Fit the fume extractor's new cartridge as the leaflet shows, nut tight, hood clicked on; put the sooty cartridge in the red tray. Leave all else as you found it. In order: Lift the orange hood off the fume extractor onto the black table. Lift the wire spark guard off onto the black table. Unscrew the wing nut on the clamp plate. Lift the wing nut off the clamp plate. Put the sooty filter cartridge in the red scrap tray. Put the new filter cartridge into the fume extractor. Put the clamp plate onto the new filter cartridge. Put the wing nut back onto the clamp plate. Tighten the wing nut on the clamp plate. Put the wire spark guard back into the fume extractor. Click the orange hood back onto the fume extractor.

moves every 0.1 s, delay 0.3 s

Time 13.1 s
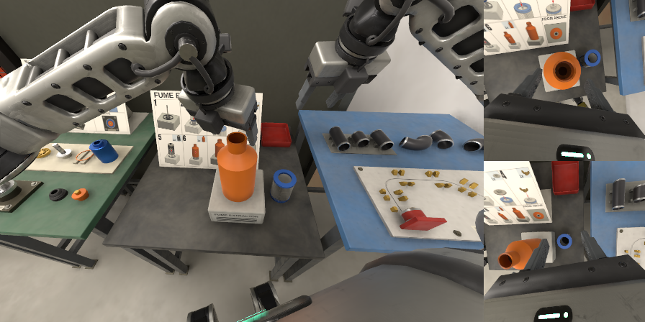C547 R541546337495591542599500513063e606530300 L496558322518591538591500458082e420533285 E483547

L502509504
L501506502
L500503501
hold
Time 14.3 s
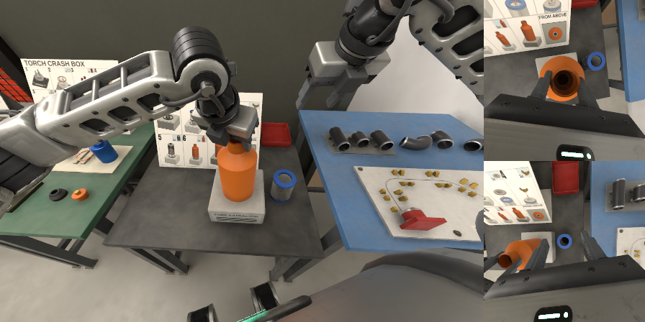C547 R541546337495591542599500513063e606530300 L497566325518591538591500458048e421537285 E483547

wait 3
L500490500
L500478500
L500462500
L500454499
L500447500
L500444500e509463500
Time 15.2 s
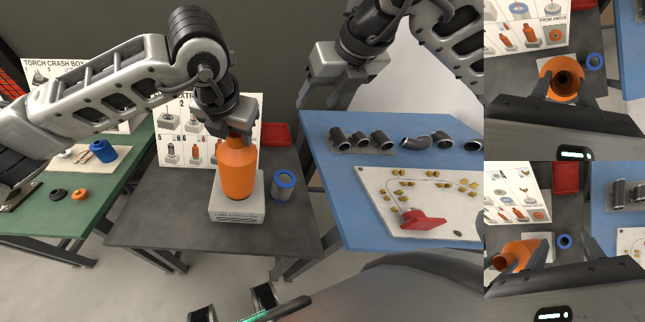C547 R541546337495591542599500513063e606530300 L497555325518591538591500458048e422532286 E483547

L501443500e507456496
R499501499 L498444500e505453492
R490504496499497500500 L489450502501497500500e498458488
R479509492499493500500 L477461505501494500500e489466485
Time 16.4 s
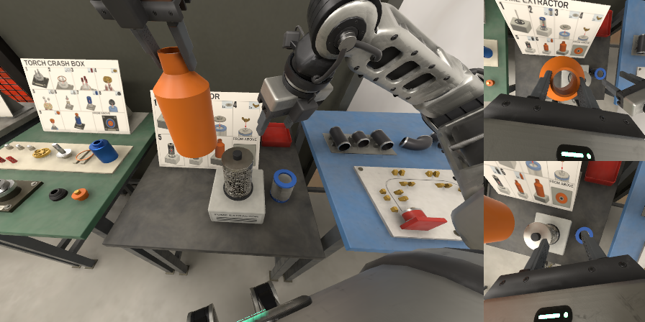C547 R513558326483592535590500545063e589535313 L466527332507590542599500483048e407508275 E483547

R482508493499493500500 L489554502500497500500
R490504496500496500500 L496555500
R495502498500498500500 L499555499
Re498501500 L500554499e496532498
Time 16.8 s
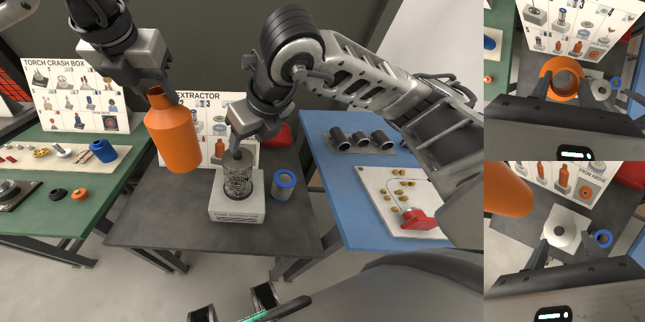C547 R500563321478593531581500558063e578537318 L456547334504590543600500491048e398520271 E483547

L500553500
L501549500
L500539499
L500528499
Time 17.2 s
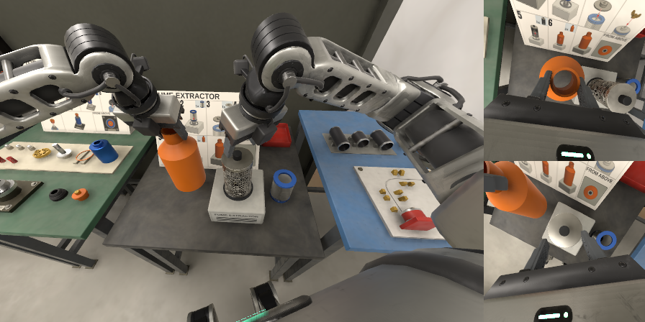C547 R499565321478593530580500559063e577538318 L456572334504590543600500492048e395535269 E483547

L500517500
L500510500
hold
hold
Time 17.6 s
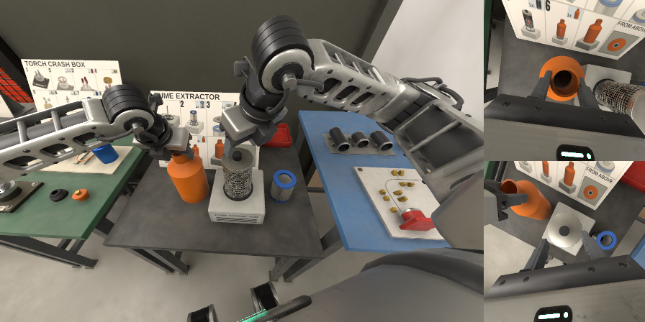C547 R499565321478593530580500559063e577538318 L456585333504590543600500492048e395541268 E483547

L500501500500500500524
hold
hold
hold
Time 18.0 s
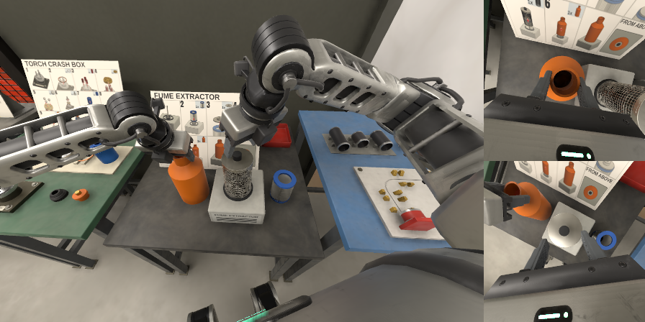C547 R499565321478593530580500559063e577538318 L456586334504590543600500491065e395542268 E483547

R500501501 L500498500
R498510503 L500489499
R495520506 L500478500
R494522507 L497468503499499500500
R495518506 L492465509499498500500
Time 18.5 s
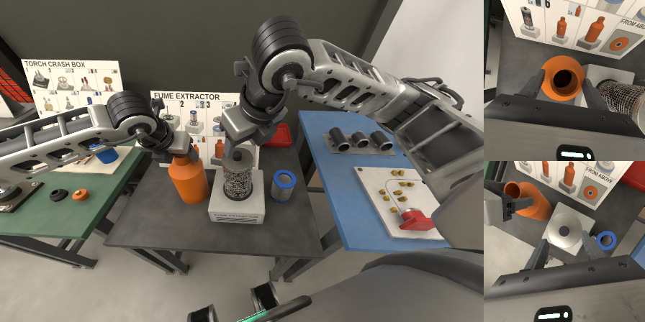C547 R498566321478593530580500559063e577539318 L456585333504590543600500492072e395541268 E483547

R497513505 L481475520500496500500
R498508503 L471489529500493500500
L468498532500492500500
L471501530500494500500
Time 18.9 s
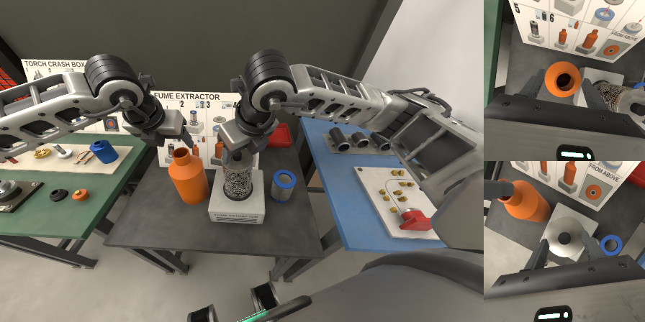C547 R496574324478593530580500559063e577543318 L452572338503591542600500495072e395535270 E483547

L477502524500495500500
R500500500 L483501517500496501500
L490501511
L494501507501499500500
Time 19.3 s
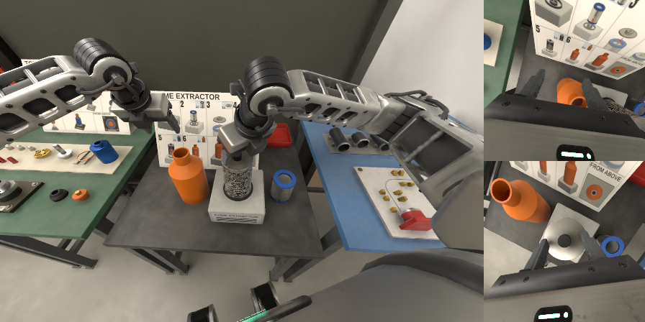C547 R496575324478593530580500559063e577544318 L440572350499591542600499504072e397535271 E483547

hold
L498500501500499500500
hold
R500500500500500500460
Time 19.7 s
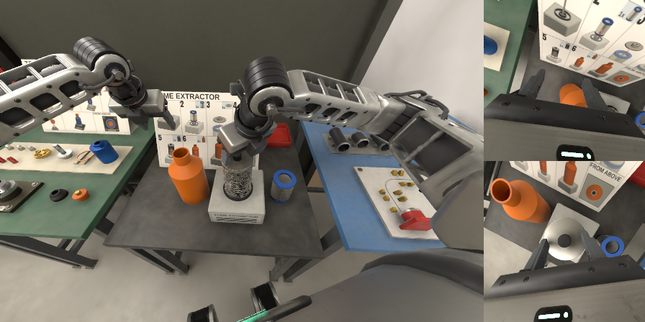C547 R496575324478593530580500559063e577544318 L437572353498591542600500506072e397534272 E483547

R500500500500500500460
R500500500500500500460
R500500500500500500470
hold
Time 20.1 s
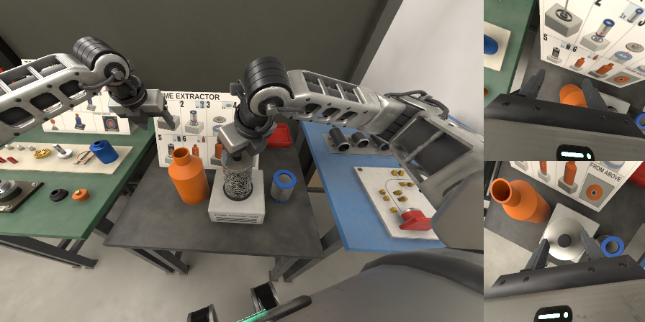C547 R496575324478593530580500559030e577544318 L436572353497591542600500507072e398534272 E483547

hold
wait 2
R500489500
R500476500
R500462500
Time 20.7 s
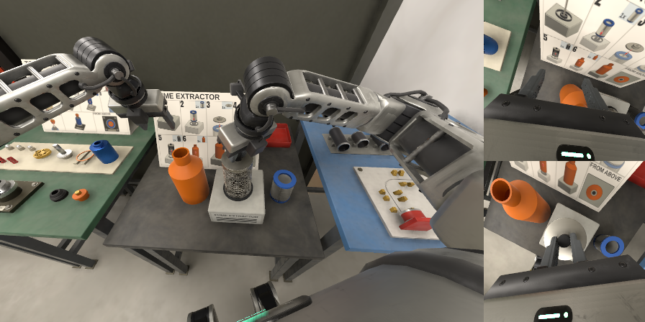C547 R496575324478593530580500559023e577544317 L437572353497591542600500507072e398534272 E483547

R500453500e495469506
R500447500e498454503 Le499499499
R500445500e498448499
R498444498e498449496
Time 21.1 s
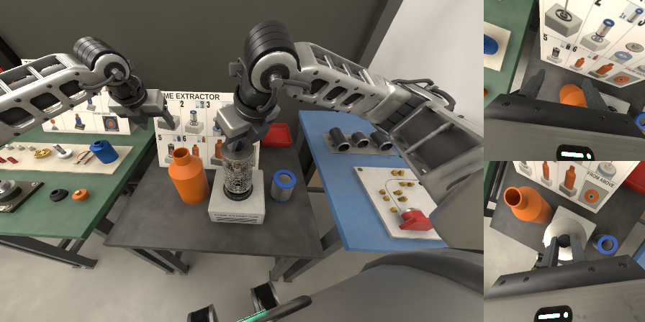C547 R496560324478593530580500560023e575534319 L436571353497591542600500507072e398534272 E483547

R496451494500498501500e497455493
R487474480500494501500e492468495
R477501466500490500500e482484501
R471519461501488500500
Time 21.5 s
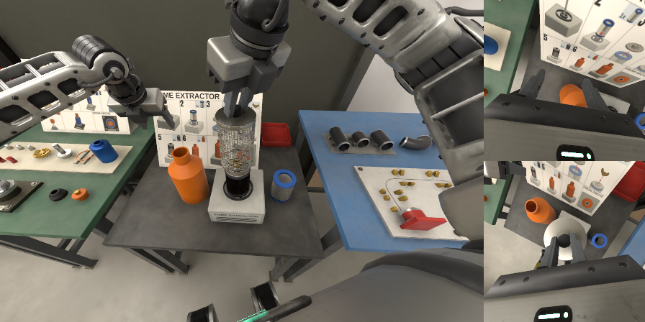C547 R495537323477593530580500560023e574514318 L436572353497591542600500507072e398533272 E483547

R468525463500488500500 L500500500
R464529470500488500500
R458529478500487500500
R455529488500487500500
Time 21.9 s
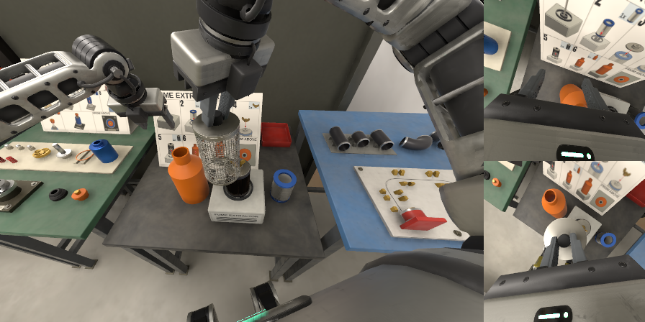C547 R484542308473592527569500572023e564510320 L437572353497591542600500507072e398533272 E483547

R455530495500489500500
R461537499500491500500
R469543500500492501500
R480549501500495501500
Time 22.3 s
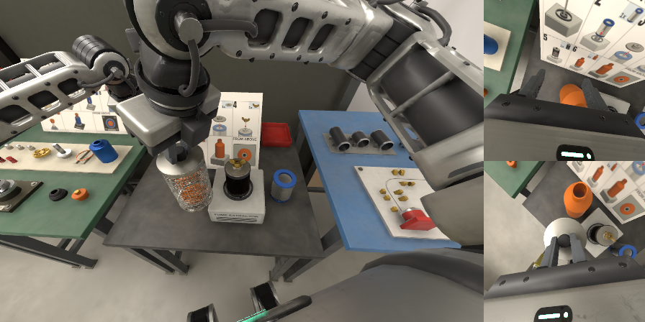C547 R466555302469593521555499583023e547516322 L437572353497591542600500507072e398533272 E483547

R490552501
R496551500500499500500
R499547501
R501537501
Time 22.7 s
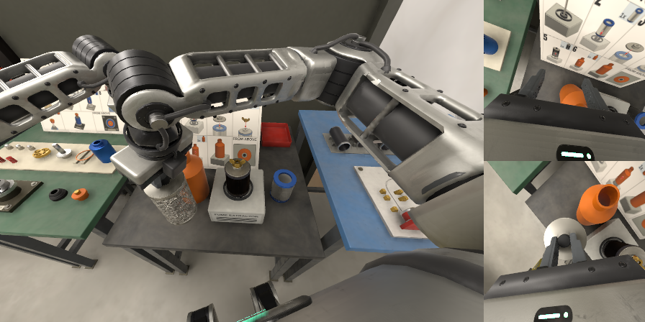C547 R456578301467593519549500587023e539527322 L437572353497591542600500507072e398533272 E483547

R501527501
R501517501
R500510500
R500504500
